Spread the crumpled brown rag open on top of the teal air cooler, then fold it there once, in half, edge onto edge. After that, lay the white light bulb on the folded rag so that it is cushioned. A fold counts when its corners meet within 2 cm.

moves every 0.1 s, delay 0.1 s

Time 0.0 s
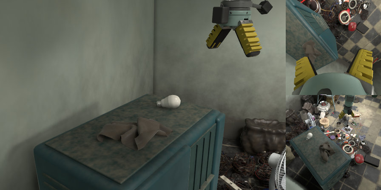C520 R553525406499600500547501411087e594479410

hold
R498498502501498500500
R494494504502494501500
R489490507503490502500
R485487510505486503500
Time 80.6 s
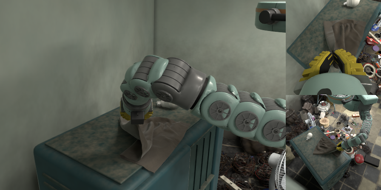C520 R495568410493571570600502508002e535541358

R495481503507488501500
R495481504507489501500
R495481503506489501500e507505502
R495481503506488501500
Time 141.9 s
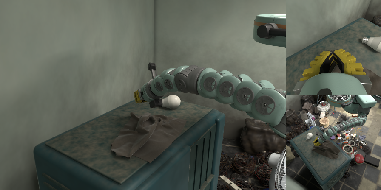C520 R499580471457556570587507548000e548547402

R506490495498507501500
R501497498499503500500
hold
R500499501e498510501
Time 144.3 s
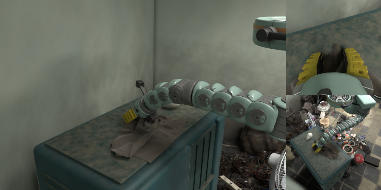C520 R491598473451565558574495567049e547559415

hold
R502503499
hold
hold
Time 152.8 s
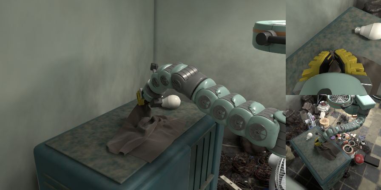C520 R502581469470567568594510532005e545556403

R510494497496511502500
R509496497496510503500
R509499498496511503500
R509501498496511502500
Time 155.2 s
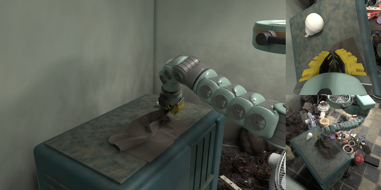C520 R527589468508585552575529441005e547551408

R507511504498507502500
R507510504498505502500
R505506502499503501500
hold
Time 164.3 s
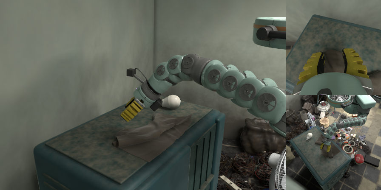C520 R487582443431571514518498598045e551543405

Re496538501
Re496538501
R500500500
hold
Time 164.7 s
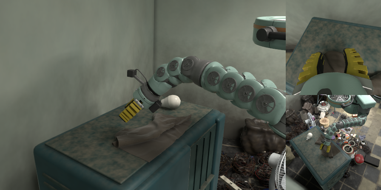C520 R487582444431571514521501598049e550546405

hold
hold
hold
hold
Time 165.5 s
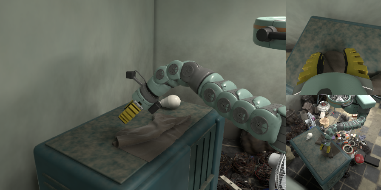C520 R486584443432572515522500598049e549553405

R491522502498510495500
R493519501499508495500
R496515500500505496500
R497513500499502497500
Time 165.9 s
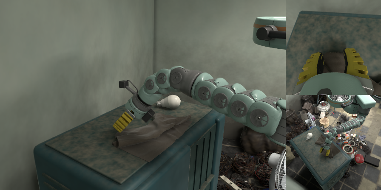C520 R482592444440577521533500594049e545551405

R499514500499501498500
R500513501499501499500
R499512500499500499500
R500507501
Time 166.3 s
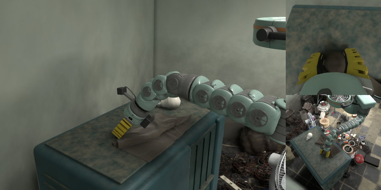C520 R482598444443579521535500594049e544553407

R500503500500500499497
hold
hold
hold
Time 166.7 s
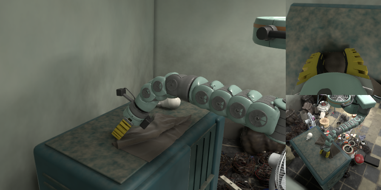C520 R481599444444580521535500594048e544554408

hold
hold
R501503500500500500490
R502503502500500500490
R502503502500500499490
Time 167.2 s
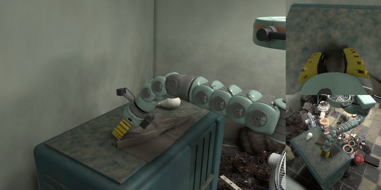C520 R481599444443579521535500594041e544554408

R502503503500500499490
R502503502500500500490
R503503503500500500490
R502503502500499499490
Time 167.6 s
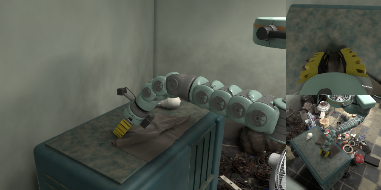C520 R482598445443579521535500594030e544555409

R502503503500499499490
R502503503500500500490
R502503502500500500490
R502503501
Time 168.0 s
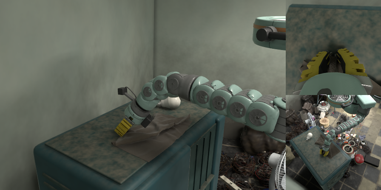C520 R482598447443579521535500594014e545555410

R502502501500500499495
hold
R501501500500500499497
hold
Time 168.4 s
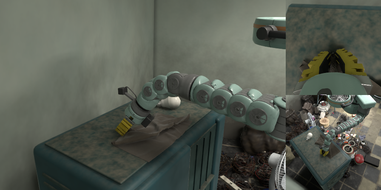C520 R483598447444580521535500594006e545554411

hold
R500501500
hold
hold
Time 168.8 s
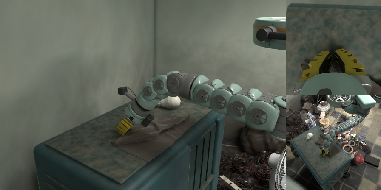C520 R483598447444580521535500594005e545554411

hold
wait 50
R501499500
R503493500501499502500
R504485498502497503500
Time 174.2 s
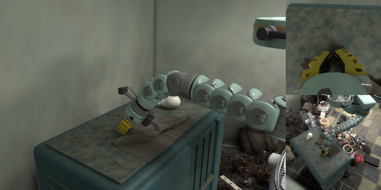C520 R483598447444580520534500594005e545554411

R505481496502496503500
R506478496502494504500
R507478495502492503500
R507481493503491502500
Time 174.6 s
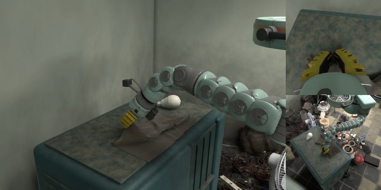C520 R486589445437576517526499597005e548550406

R506484493503490501500
R506488492502489500500
R506487493503488500500
R506487493503488500500
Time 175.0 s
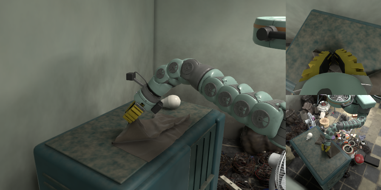C520 R489583442434575510510495599005e550550405

R506487493503489500500
R506488492502489500500
R506488492503489500500
R506490493503488500500
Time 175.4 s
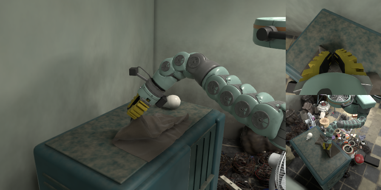C520 R491579439433574504496491600005e552549406

R506493493503488500500
R506495492503489499500
R506497491503489499500
R505499490503489499500
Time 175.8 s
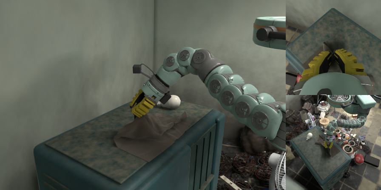C520 R494576435434575496479486597005e553548406

R505502491503489498500
R505503491503489498500
R506504491503489498500
R506504490504489499500
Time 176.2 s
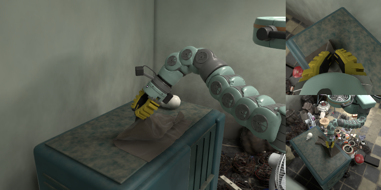C520 R496576431436576490463482591005e554549407

R506504490504490499500e507522513
R506503490503489498500e506521515
R507508490503488497500e504513508
R505505490503489499500e502505502
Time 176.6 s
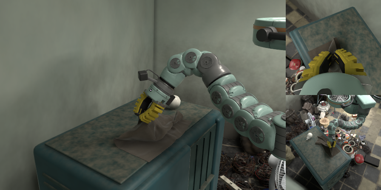C520 R499579427440579484449478583005e556555410

R505504491503490499500
R505507491503490499500
R505508491503490499500
R506508491503490499500
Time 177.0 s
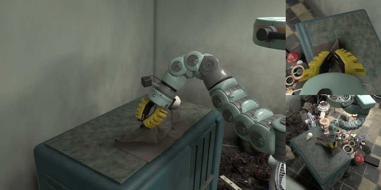C520 R501581423444580480437474573005e558558410

R506509492503491498500e501503494
R506510492504491498500e499499488
R504510491504491499500e499498487
R505510492504491499500e499499489
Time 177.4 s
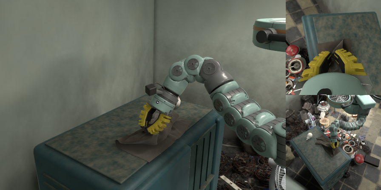C520 R504585419449583476426471561005e558559406

R505511492503491499500e499501490
R505511492503492498500e500504492
R504512492503493498500e501507495
R503512493503494499500e503509497
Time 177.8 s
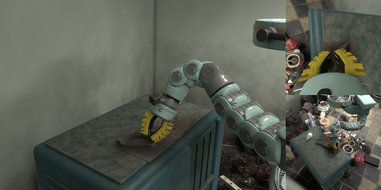C520 R506590416453584475419470551005e558560403

R502510494503495499500e502508499
hold
R500501500
hold
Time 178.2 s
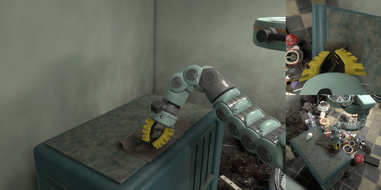C520 R506593414455586475416469545005e559563403

hold
hold
R496493503498504501500
R492487506497507502500
R489482508497509502500
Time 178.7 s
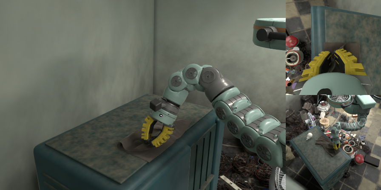C520 R505590415453584475419469550005e558561403

R487480508496511503500
R486481509496512503500
R485482510496511504500
R484484511496511504500
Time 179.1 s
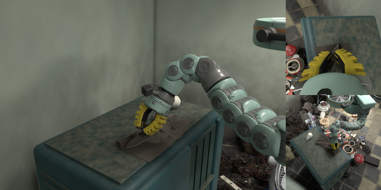C520 R500583419447582478428470563005e555556403

R484485511496512504500
R483488511496511504500
R482490513497511505500e495492504
R482490513497511505500e495493504
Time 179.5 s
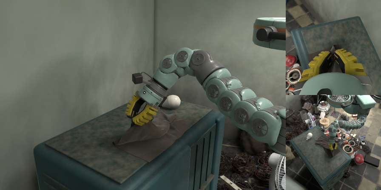C520 R492577423439577482441470575005e552550405

R482491512496512505500
R481491513496511506500
R480495512497510506500
R482499513497510505500
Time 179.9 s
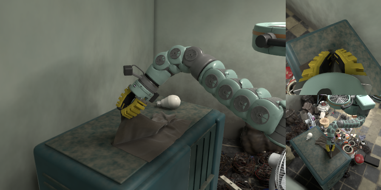C520 R484573429431572489456471585005e550545407

R484503511497509504500
R491503507499504503500
R498504501501500502500
R505503495503495500500
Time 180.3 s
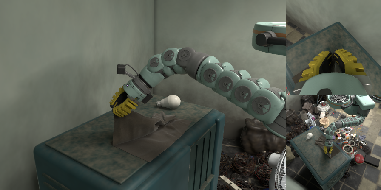C520 R479574433427569493465472589005e549542410

R510503491504492498500e500509492
R513502490504491497500e501512492
R514503489504490497500
R514505488504490496500
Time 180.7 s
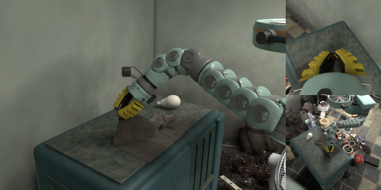C520 R485575428431571488453468582005e549547406

R513505489504490496500
R510506490504490497500
R510508492503490497500
R509508492503490497500
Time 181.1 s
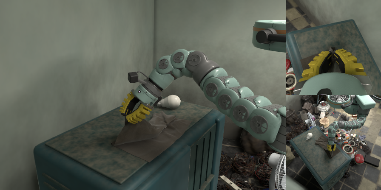C520 R490578424436575483440465572005e551550405

R509510492503491496500
R509511492504491496500
R509511493504491497500
R509510493503491497500
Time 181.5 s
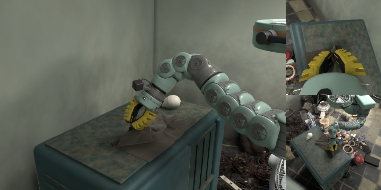C520 R493581421442579480431465563005e551553405

R508511493503491497500
R507512494504491498500e501503496
R507513495503492498500e500500494
R506512496503493498500
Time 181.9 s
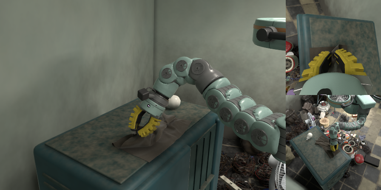C520 R497586419447582477422464551005e552556404

R506513496503493498500
R506512497503493498500
R505512496503494498500
R503508497
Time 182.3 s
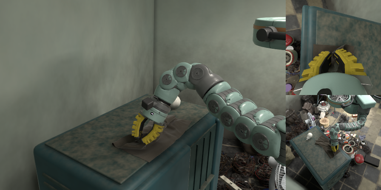C520 R499592417452585476416464540005e553559403

R501503498500499499500
R500500500
hold
hold
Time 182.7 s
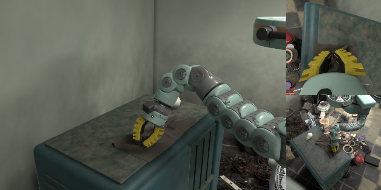C520 R499593417453585475415465539005e553560403

R500502499500501500500
R501503499500502499500
R501504498499502498500
R501504499499502498529
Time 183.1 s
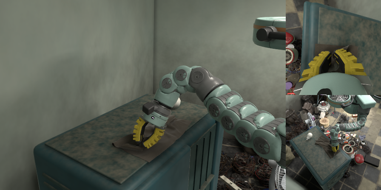C520 R500594416454585476415466541005e553560402

R500503499
hold
hold
hold
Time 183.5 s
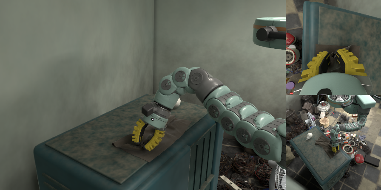C520 R500595416455586476416467542019e553561402

hold
hold
hold
R501500499
R503500494500501501500
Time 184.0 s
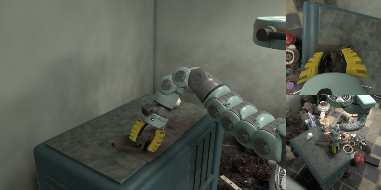C520 R500595416455586476416467542036e553561402

R505500489499501501500e508507493
R507500487498502500500e510511497
R506498487498502500500e514515505
R505491490498503502500e515511511
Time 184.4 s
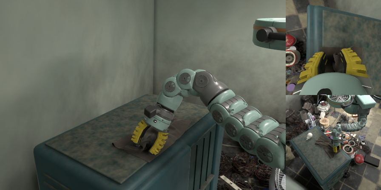C520 R502595412453585476417467545036e556563400

R503484494496503504500e514504513
R502477500494505506500e511498514
R501473507494506507510e509495515
R501472516495507506500e506492518
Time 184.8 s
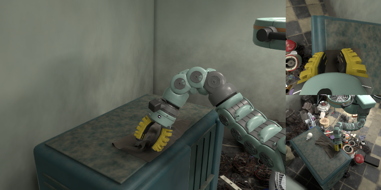C520 R503588409447581475421465551036e562566405

R500472523496508506516e503489519
R500476524496508505500e503490517
R500482520497506504500e501492514
R500490512498503502500e501495508
